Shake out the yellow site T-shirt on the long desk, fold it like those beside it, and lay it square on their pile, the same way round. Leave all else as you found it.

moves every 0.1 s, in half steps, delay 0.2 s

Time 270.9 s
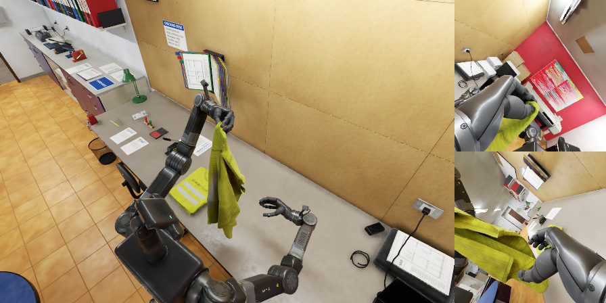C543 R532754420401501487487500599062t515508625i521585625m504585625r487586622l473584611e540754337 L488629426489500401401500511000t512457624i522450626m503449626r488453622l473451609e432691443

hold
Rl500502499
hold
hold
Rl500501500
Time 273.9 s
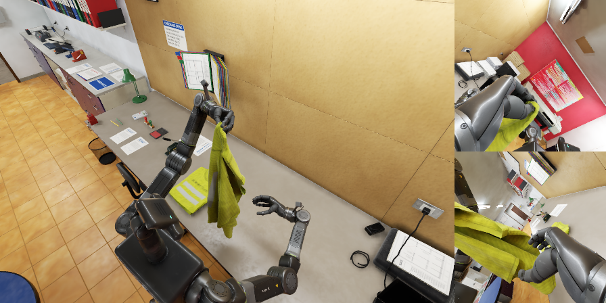C543 R521751421402501481481499598062t515508625i521585625m504585625r487586622l473585610e540756337 L488629426489500401401500511000t512457624i522450626m503449626r488453622l473451609e432691443

R411498485500484500500l500501500
R420502479500486500500l499505498
R436502477500488500500
R457498481500492500500
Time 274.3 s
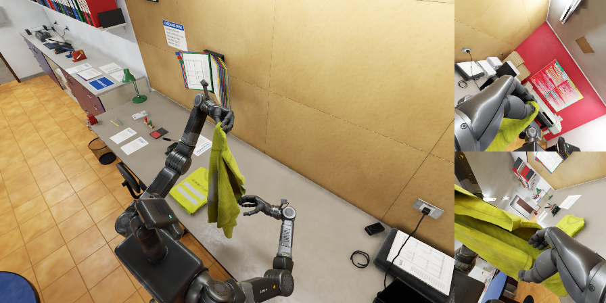C543 R504750419405501470470500595062t515508625i521585625m504585625r487586622l473583611e537760336 L488629426489500401401500511000t512457624i522450626m503449626r488453622l473451609e432691443

R479498490l500501500
hold
hold
Rl500502499
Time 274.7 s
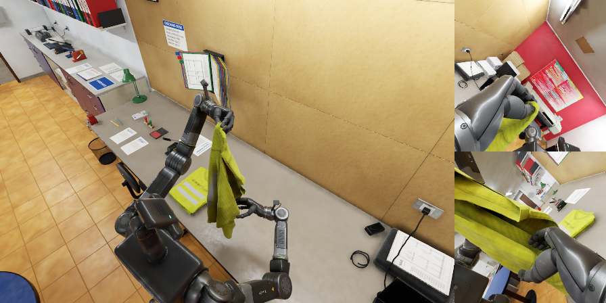C543 R497750416406501466466500594062t515508625i521585625m504585625r487586622l473584611e535763334 L488629426489500401401500511000t512457624i522450626m503449626r488453622l473451609e432691443

hold
hold
Rl500501500
Rl500501500
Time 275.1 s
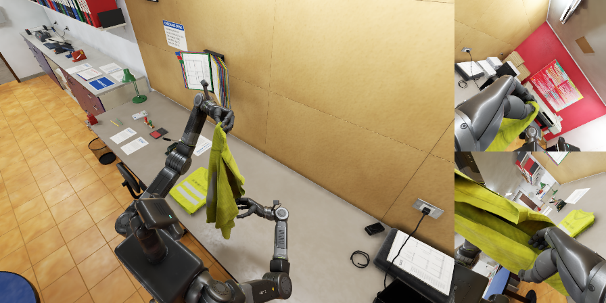C543 R497750416406500466466500594062t515508625i521585625m504585625r487586622l474584611e535763334 L488629426489500401401500511000t512457624i522450626m503449626r488453622l473451609e432691443

hold
Rl499502499
hold
hold
Rl500501500
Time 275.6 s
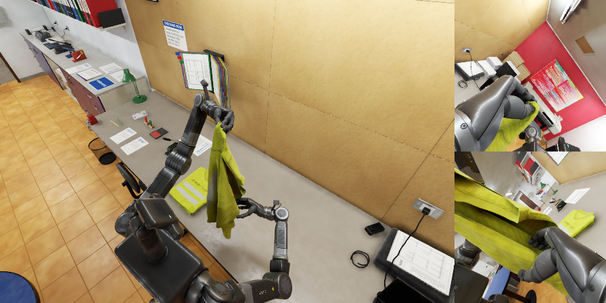C543 R497750416406500466466500594062t515508625i521585625m504585625r487586622l474584611e535763334 L488629426489500401401500511000t512457624i522450626m503449626r488453622l473451609e432691443

Rl499505498
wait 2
Rl500501500
hold
Rt500505500i500495500m500495500r500495500l499502499
Rl499501499
Ri500495500m500495500r500495500l499501499
Rt500504500i500495500m500495500r500495500l499503498
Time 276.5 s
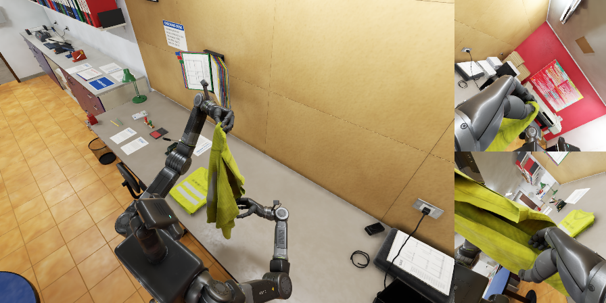C543 R497750416406500466466500594058t515510625i521583625m504583625r487584622l473584611e535763334 L488629426489500401401500511000t512457624i522450626m503449626r488453622l473451609e432691443

Rt500504500i500495500m500495500r500495500l499504498
Rt500504500i500495500m500495500r500495500l499505498
Rt500504500i500495500m500495500r500495500l499508498
Rt500504500i500495500m500495500r500495500
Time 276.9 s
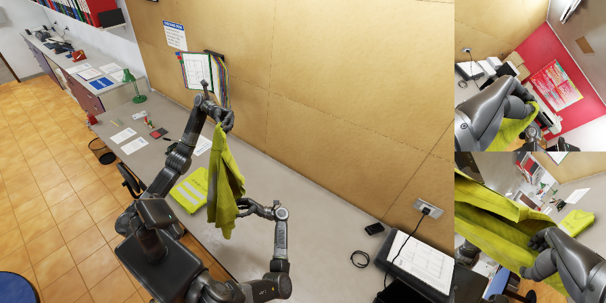C543 R497750416406500466466500594046t515515625i521577625m504577625r487578622l473583611e535763334 L488629426489500401401500511000t512457624i522450626m503449626r488453622l473451609e432691443

Rt500504500i500495500m500495500r500495500
Rt500504500i500495500m500495500r500495500
Rt500504500i500495500m500495500r500495500
Rt500505500i500495500m500495500r500495500
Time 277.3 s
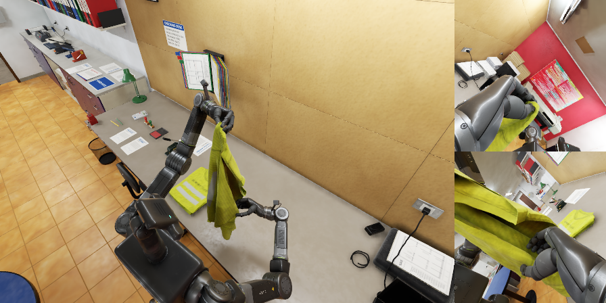C543 R497750416406500466466500594036t515520625i521571625m504571625r487572622l472590609e535763334 L488629426489500401401500511000t512457624i522450626m503449626r488453622l473451609e432691443

Ri500495500m500495500r500495500
Rt500505500i500495500m500495500r500495500
Rt500505500i500495500m500495500r500495500
Rt499505500i500495500m500495500r500495500
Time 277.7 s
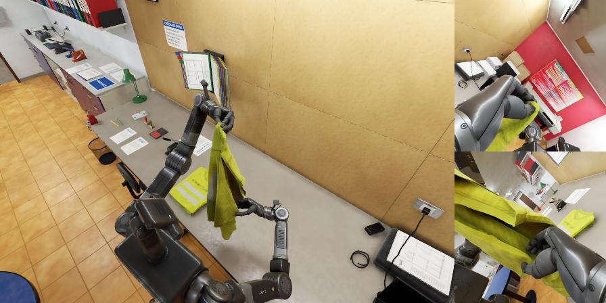C543 R497750416406500466466500594026t515524625i521565625m504565625r487566622l472590609e535763334 L488629426489500401401500511000t512457624i522450626m503449626r488453622l473451609e432691443

Rt499505500i500495500m500495500r500495500
Rt500505500i500495500m500494500r500495500
Rt500505500i500495500m500494500r500495500
Rt500505500i500495500m500494500r500495500
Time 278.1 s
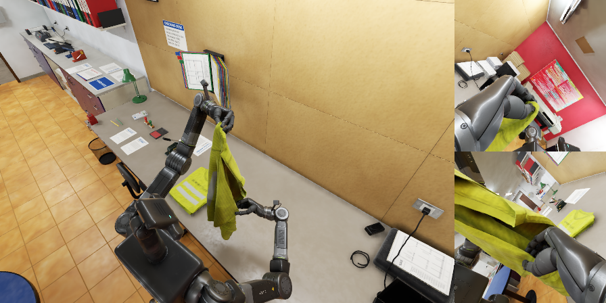C543 R497750416406500466466500594013t515530625i521558625m504558626r488559622l472590609e535763334 L488629426489500401401500511000t512457624i522450626m503449626r488453622l473451609e432691443

Rt500505500i500494500m500494500r500495500
Rt500505500i500494500m500494500r500495500
Rt500505500i500494499m500495500r500494500
Rt500507499i500494498m500496499r500494500
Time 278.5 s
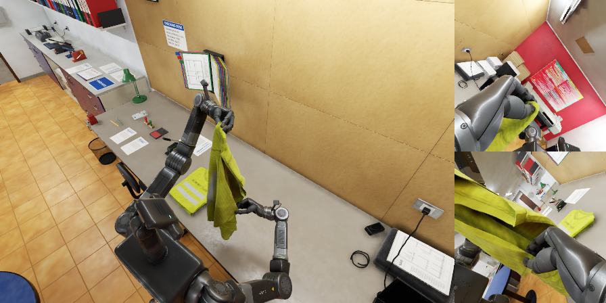C543 R497750416406500466466500594001t515536625i521553626m504551626r488553622l472590609e535763334 L488629426489500401401500511000t512457624i522450626m503449626r488453622l473451609e432691443

Rt500506499i500496499
Rt502520493i499488496m501492496
Rt504534484i498480491m501488494l501499500
Rt506543475i497475487m502485491l501498501
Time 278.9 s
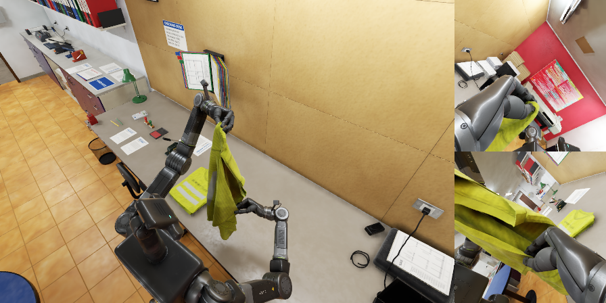C543 R497750416406500466466500594000t515535626i521551626m504550627r488547622l472590609e535763334 L488629426489500401401500511000t512457624i522450626m503449626r488453622l473451609e432691443

Rt506543476
Rm503489493l500498501
hold
Rt505540477l500499500
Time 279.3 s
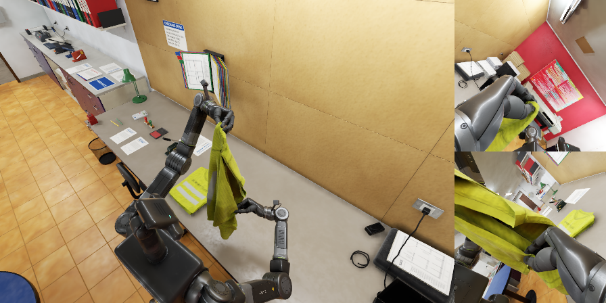C543 R497750416406500466466500594000t515539625i521551626m503547625r488547622l473589609e535763334 L488629426489500401401500511000t512457624i522450626m503449626r488453622l473451609e432691443

Rl500501500
hold
hold
Rm501488493
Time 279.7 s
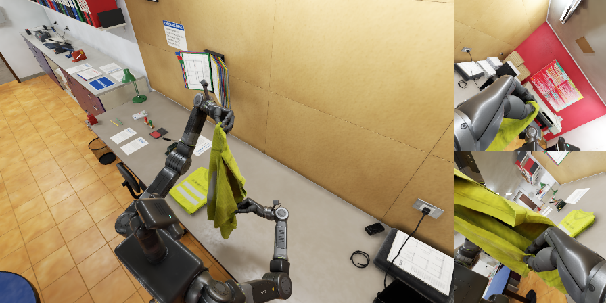C543 R497750416406500466466500594000t516539625i521551626m504547626r488546622l472586610e535763334 L488629426489500401401500511000t512457624i522450626m503449626r488453622l473451609e432691443

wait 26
R507490496503504493500 L493498508505494497500
R521484495508510488500 L489498517513488495500
R537476492510516481500 L484496528521482491500
R545472490511520477500 L481494533526478490500
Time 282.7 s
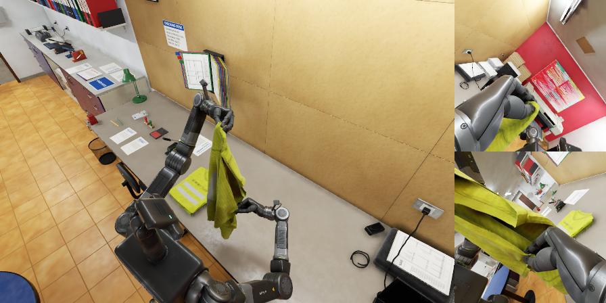C543 R498749416405503468467499595000t516539625i521551626m505547626r488546622l472588610e535763334 L488629428492502400400501508000t512457624i522450626m503449626r488453622l473451609e432691443

R553466490513524475500e539466463 L478494540530476487500
R556464492514524472500e537464463 L478494540530476487500
R553464490514524472500 L480496539530474487500
R547464492513522475500 L482496539530474487500
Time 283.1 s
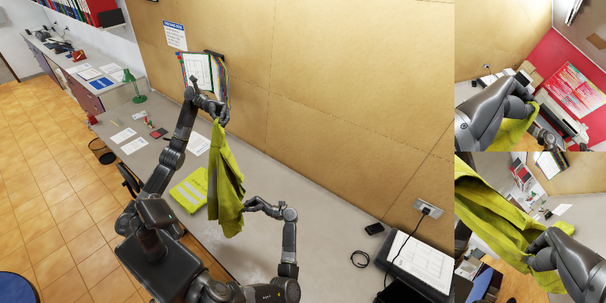C543 R506746415404518480479496598000t516539625i521551626m505547626r488546622l472588610e541759327 L485629434505517402400507496000t512457624i522450626m503449626r488453622l473451609e426685445

R543464492513522475500 L483498536530474487500
R542464495513524475500 L483498536530474487500
R542462495514524472500 L483502534530474487500
R542460495512524473500 L483504534530474487500
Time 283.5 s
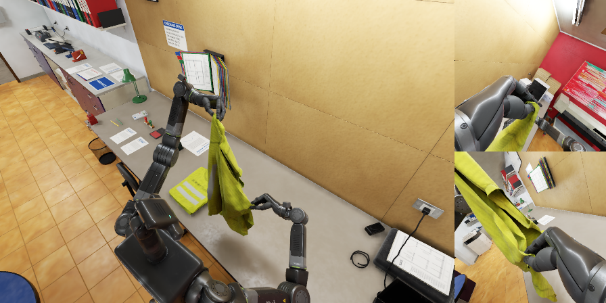C543 R517739414408538499495489599000t516539625i521551626m505547626r488546622l472588610e547753320 L483630443526537411404519480000t512457624i522450626m503449626r488453622l473451609e419681446

R540458495513524475500 L483506536530476487500
R538456498513524475500 L485506536530476487500
R538454498515522474500 L487504534530474487500
R536454498514522472500 L489504533528474488500
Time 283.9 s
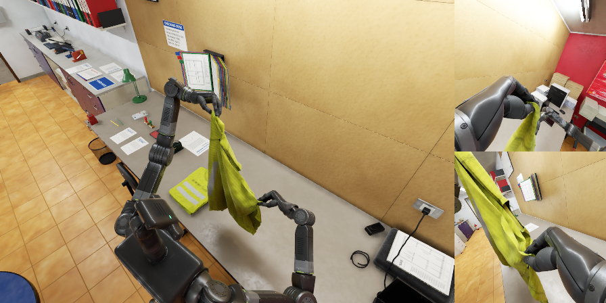C543 R526732414417553518508480598000t516539625i521551626m505547626r488546622l472588610e551747314 L481632451544551426411533469000t512457624i522450626m503449626r488453622l473451609e413682449

R536456496512524473500 L490504531528474488500
R534456495513524475500 L492504528528474490500
R534456497510526473500 L492504528529472494500
R531456499508528472500 L492506528526470498500
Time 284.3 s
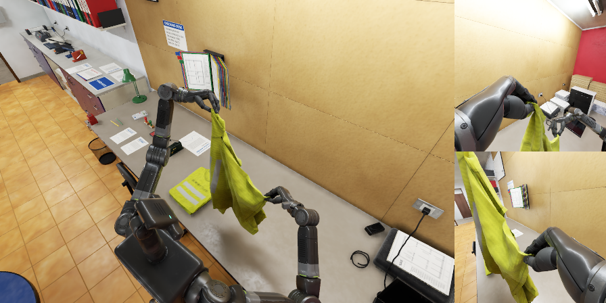C543 R534724415433565535519469593000t516539625i521551626m505547626r488546622l472588610e553742309 L480633459560559446420547462000t512457624i522450626m503449626r488453622l473451609e408686452

R529454504506530472500 L492508528527470500500
R528452504507530474500 L494508528525468501500e469508507
R528450504506530472500 L494510528525468501500
R529448504506530472500 L494510528525468501500
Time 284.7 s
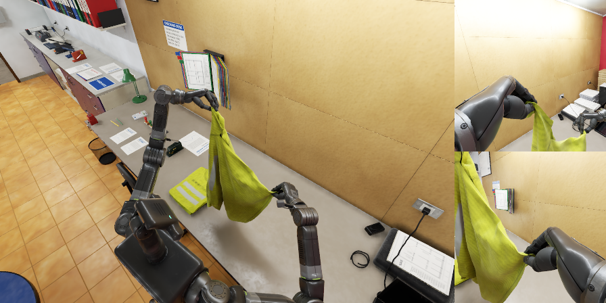C543 R542716416454573550529459587000t516539625i521551626m505547626r488546622l472588610e555736306 L479635466569566471429555456000t512457624i522450626m503449626r488453622l473451609e403689454

R528446504506530472500 L495512526525468503500
R528446504506528472500 L498514527525468503500
R528444506506528472500 L500516529525468503500
R528444506506530472500 L503516530525468501500
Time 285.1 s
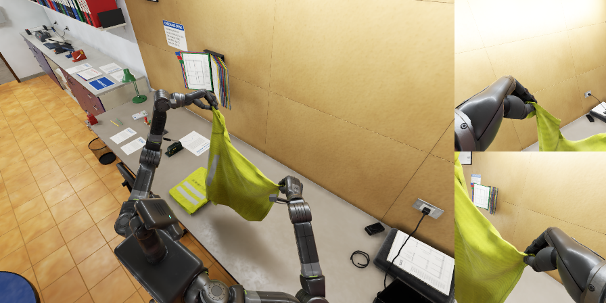C543 R549707418479577560537450578000t515539625i521551626m505547626r488546622l472588610e557729306 L479638473572570499439562452000t512457624i522450626m503449626r488453622l473451609e397690455

R530442506506530472500 L502518528525468501500
R530442508506530472500 L502518528525468501500
R529440510506530472500 L504518526525468503500
R523440513506530472500e499470541 L504518528525468503500
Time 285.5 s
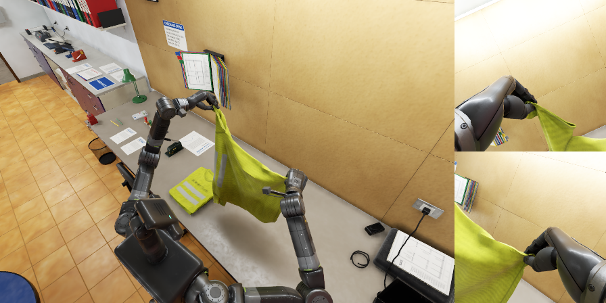C543 R556696419506576564541439568000t516539625i521551626m505547626r488546622l472588610e558724311 L480642480568568526449570450000t512457624i522450626m503449626r488453622l473451609e394693456

R520440514506530472500e498466539 L506520527525468501500
R515440513506530472500e495468544 L506520527525468501500
R512448510505524476500 L507518521521472502500
R510458508504518481500 L503514514516480500500
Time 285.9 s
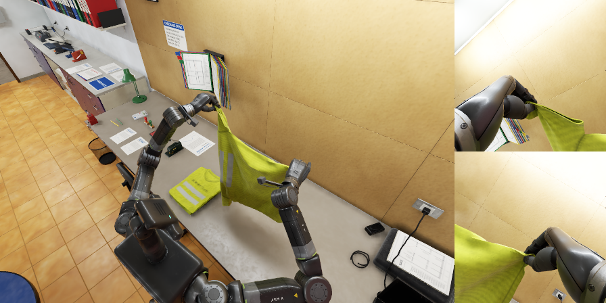C543 R563684422533570563542429557000t516539625i521551626m505547626r488546622l472588610e558718318 L481646487559562551459578453000t512457624i522450626m503449626r488453622l473451609e393696457

R507476503502512489500 L501508506510488500500
L500502500
hold
hold
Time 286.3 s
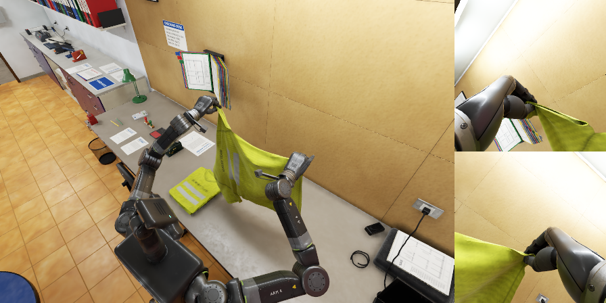C543 R565677424548565560540424551000t516539625i521551626m505547626r488546622l472588610e557714325 L481649491552557564464582456000t512457624i522450626m503449626r488453622l473451609e394698457

hold
hold
hold
hold
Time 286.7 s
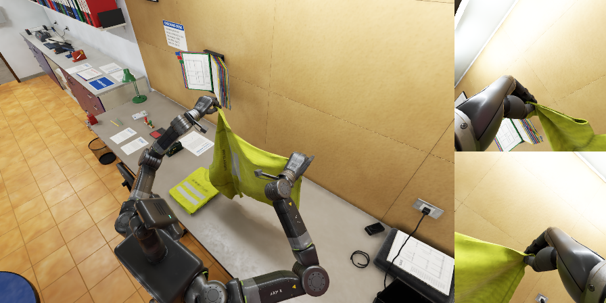C543 R565678424548565560540424551000t516539625i521551626m505547626r488546622l472588610e557714325 L482649490552557564464582456000t512457624i522450626m503449626r488453622l473451609e394698457

L500496498
hold
hold
hold
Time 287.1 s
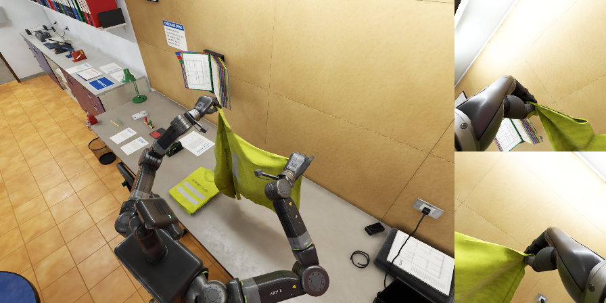C543 R565678424548565560540424551000t516539625i521551626m505547626r488546622l472588610e557714325 L482649490552557564464582456000t512457624i522450626m503449626r488453622l473451609e394698457

hold
hold
hold
hold
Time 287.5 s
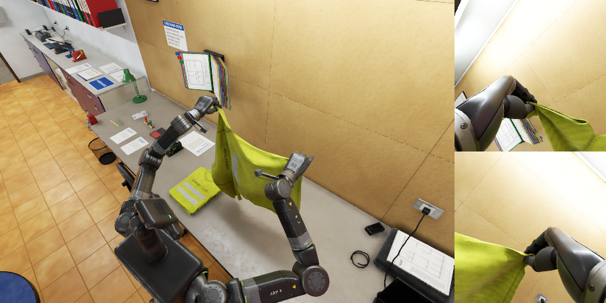C543 R565678424548565560540424551000t516539625i521551626m505547626r488546622l472588610e557714325 L482649490552557564464582456000t512457624i522450626m503449626r488453622l473451609e394698457

B506496496
B518487489
B531478481
B540471476
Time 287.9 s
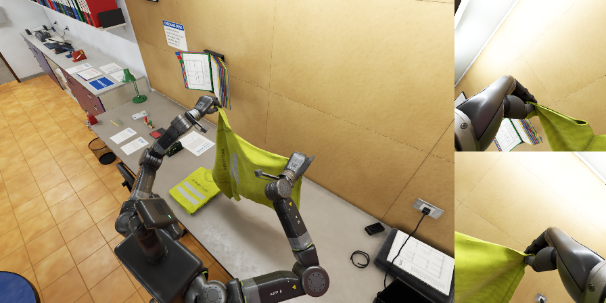C543 R566677423548564559540423550000t516539625i521551626m505547626r488546622l472588610e558714325 L483648490553556564464583456000t512457624i522450626m503449626r488453622l473451609e395698458

B544468473
B544469473
L491496496500500500500 B538473476
B528480483
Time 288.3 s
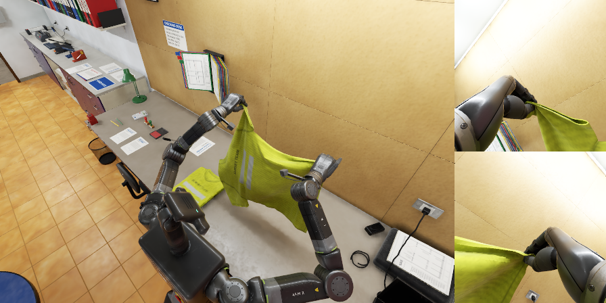C543 R595679419552565555544424548000t516539625i521551626m505547626r488546622l472588610e575714321 L518649492556557560460582459000t512457624i522450626m503449626r488453622l473451609e423698464

B514489491
hold
hold
R494496501500500498500
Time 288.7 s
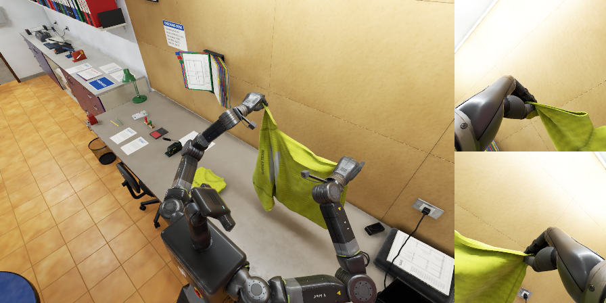C543 R610678415554565553546424545000t516539625i521551626m505547626r488546622l472588610e589714317 L536649491559557557458582461000t512457624i522450626m503449626r488453622l473451609e442698469

hold
hold
hold
hold
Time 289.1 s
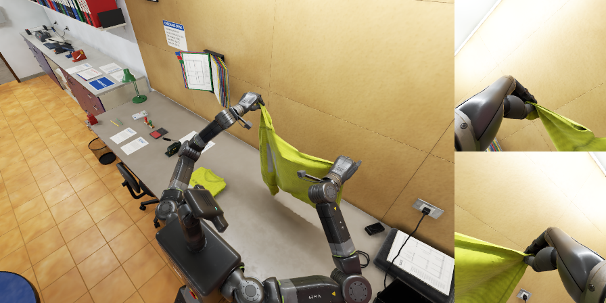C543 R608677415555564553545423546000t516539625i521551626m505547626r488546622l472588610e588714317 L533649491559557557459582461000t512457624i522450626m503449626r488453622l473451609e443698469

hold
hold
hold
hold
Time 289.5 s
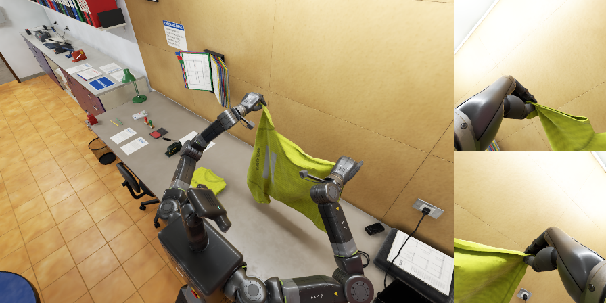C543 R609678415555564553545423546000t516539625i521551626m505547626r488546622l472588610e588714317 L534649491559557557459582461000t512457624i522450626m503449626r488453622l473451609e443698469

hold
hold
hold
hold
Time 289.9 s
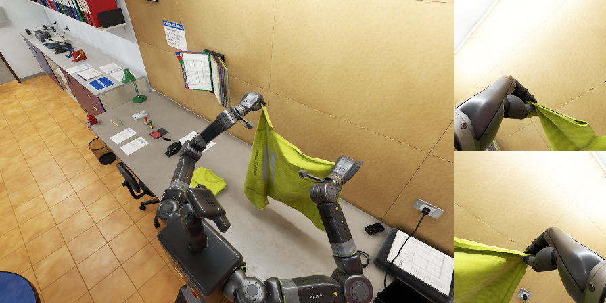C543 R609678415555564553545423546000t516539625i521551626m505547626r488546622l472588610e588714317 L534649491559557557459582461000t512457624i522450626m503449626r488453622l473451609e443698469

hold
hold
hold
hold
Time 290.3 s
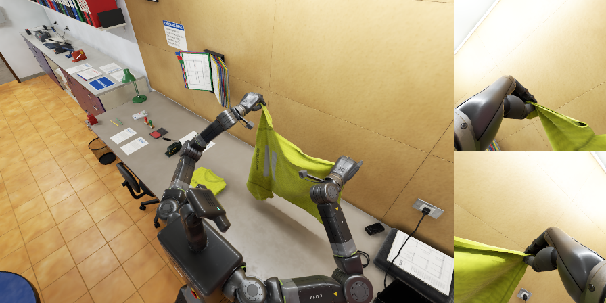C543 R609678415555564553545423546000t516539625i521551626m505547626r488546622l472588610e588714317 L534649491559557557459582461000t512457624i522450626m503449626r488453622l473451609e443698469

hold
hold
hold
hold
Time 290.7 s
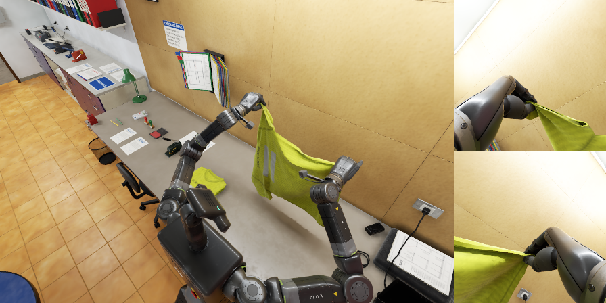C543 R609678415555564553545423546000t516539625i521551626m505547626r488546622l472588610e588714317 L534649491559557557459582461000t512457624i522450626m503449626r488453622l473451609e443698469

hold
hold
hold
hold
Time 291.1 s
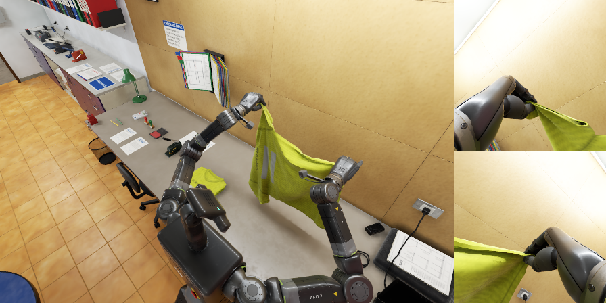C543 R609678415555564553545423546000t516539625i521551626m505547626r488546622l472588610e588714317 L534649491559557557459582461000t512457624i522450626m503449626r488453622l473451609e443698469

hold
hold
hold
hold
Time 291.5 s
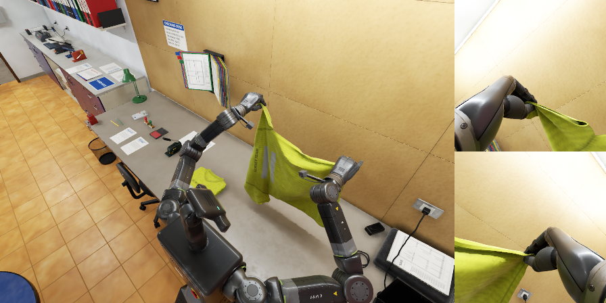C543 R609678415555564553545423546000t516539625i521551626m505547626r488546622l472588610e588714317 L534649491559557557459582461000t512457624i522450626m503449626r488453622l473451609e443698469

hold
hold
hold
hold
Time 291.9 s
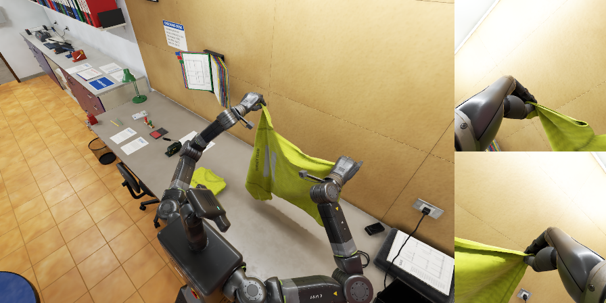C543 R609678415555564553545423546000t516539625i521551626m505547626r488546622l472588610e588714317 L534649491559557557459582461000t512457624i522450626m503449626r488453622l473451609e443698469

hold
hold
hold
hold
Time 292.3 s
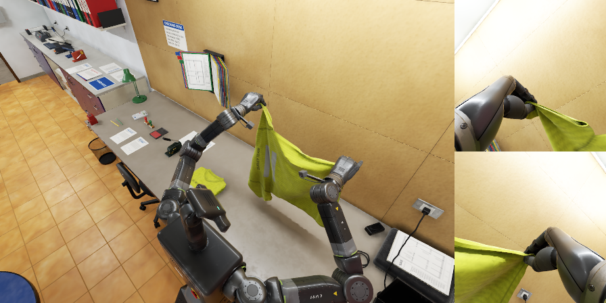C543 R609678415555564553545423546000t516539625i521551626m505547626r488546622l472588610e588714317 L534649491559557557459582461000t512457624i522450626m503449626r488453622l473451609e443698469

hold
hold
hold
hold
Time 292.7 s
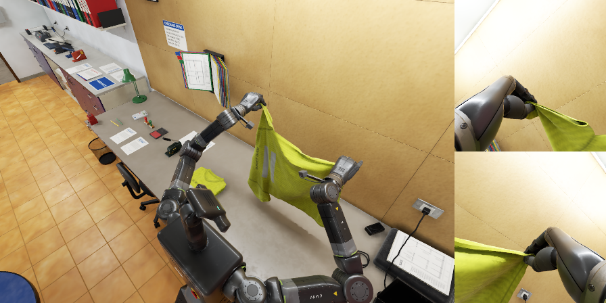C543 R609678415555564553545423546000t516539625i521551626m505547626r488546622l472588610e588714317 L534649491559557557459582461000t512457624i522450626m503449626r488453622l473451609e443698469

hold
hold
hold
hold
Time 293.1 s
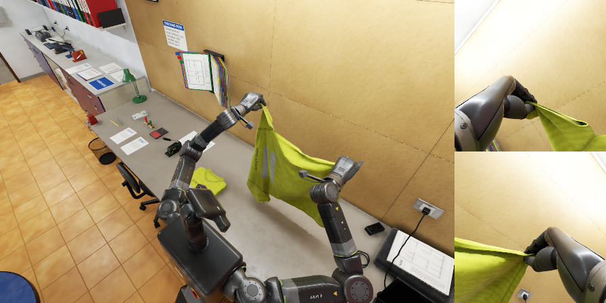C543 R609678415555564553545423546000t516539625i521551626m505547626r488546622l472588610e588714317 L534649491559557557459582461000t512457624i522450626m503449626r488453622l473451609e443698469

hold
R510494510502500498500 L510502510502500498500
R524490523503500495500 L524508525503500497500
R540484540507500494500 L542518542503500497500
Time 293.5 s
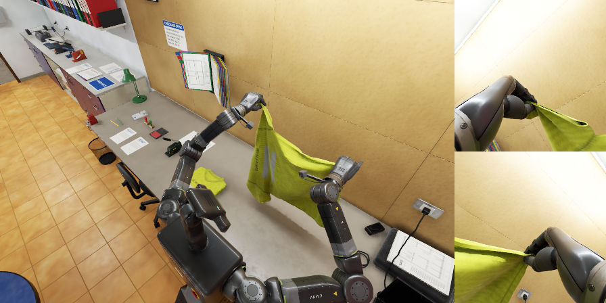C543 R609677415555564554545423546000t516539625i521551626m505547626r488546622l472588610e588714317 L534649491559557557459582461000t512457624i522450626m503449626r488453622l473451609e443698469

R552480550508500492500 L551522554505500495500
R559480553510500492500 L557524561507500492500
R558482551510502490500 L553524562507500492500
R556480549510502490500 L550524559507500492500
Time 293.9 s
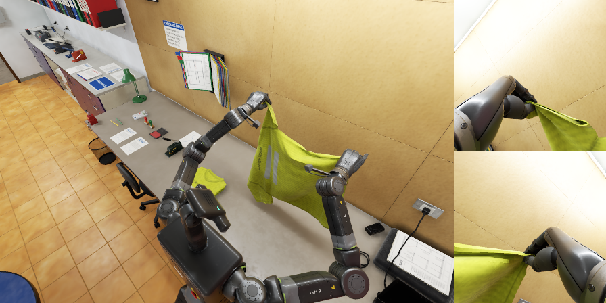C543 R618675424557560556542420543000t516539625i521551626m505547626r488546622l472588610e588714323 L543652500561554559461584463000t512457624i522450626m503449626r488453622l473451609e447701469

R554478550510500490500e489488543 L549522557507500492500e531510491
R556476551510500492500e487482550 L551522556507500492500
R559474553510500490500e483480553 L552520558507500494500
R557478555510500490500e480478558 L552520560507500494500
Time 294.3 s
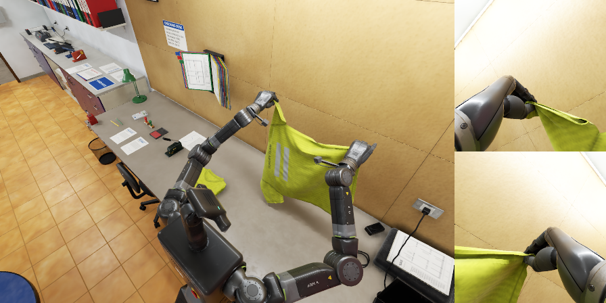C543 R630671434561553559537415538000t516539625i521551626m505547626r488546622l472588610e586713331 L554658513563549560465587466000t512457624i522450625m503449626r488453622l473451609e453705467

R554480550510500490500 L550520561507500492500
R544484540508502492500 L541512548
R533484530507502494500 L531506536505500495500
R518488515 L516500517
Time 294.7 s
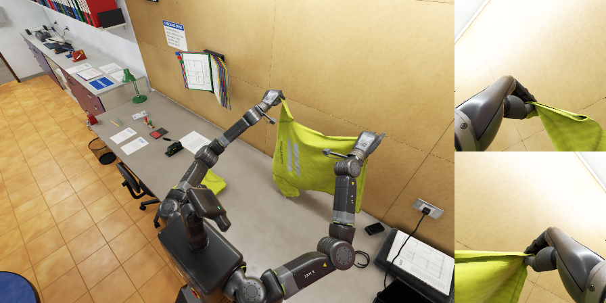C543 R642667445564546562532411533000t516539625i521551626m505547626r488546622l472588610e582709342 L565662525565544562468590470000t512457624i522450625m503449626r488453622l473451609e462704464

R504490501503500497500 L503498503
hold
hold
R498498498
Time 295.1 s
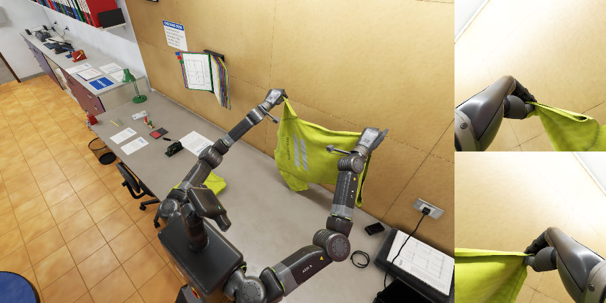C543 R645666449565543563530410530000t516539625i521551626m505547626r488546622l472588610e579706347 L568663529566542563469591471000t512457624i522450625m503449626r488453622l473451609e467702461

hold
hold
hold
hold
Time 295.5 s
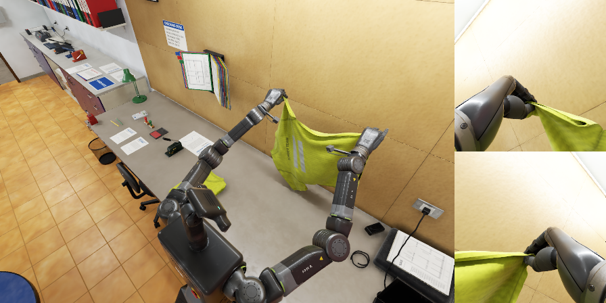C543 R645666449565543563530410530000t516539625i521551626m505547626r488546622l472588610e579706347 L568663529566542563470591471000t512457624i522450625m503449626r488453622l473451609e467702461

hold
hold
hold
hold
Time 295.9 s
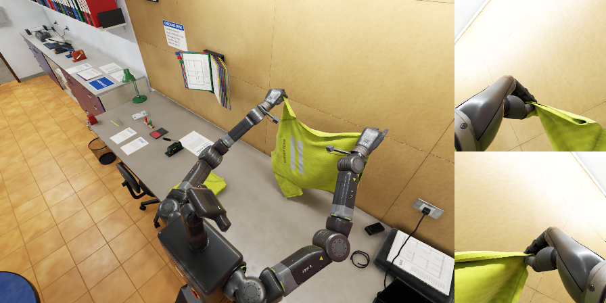C543 R645666449565543563530410530000t516539625i521551626m505547626r488546622l472588610e579706347 L568663529566542563470591471000t512457624i522450625m503449626r488453622l473451609e467702461

hold
hold
hold
hold
